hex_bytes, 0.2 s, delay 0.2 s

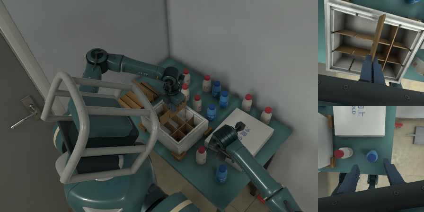R 169 890 487, 14 97 22, 85 0 -52, 52. L -20 938 771, 0 100 1, 68 0 -73, 2. Base. Camera 1883, -7 76 64, 100 9 0

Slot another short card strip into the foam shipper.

80080080080080080085E801800866800800800FFF800800800
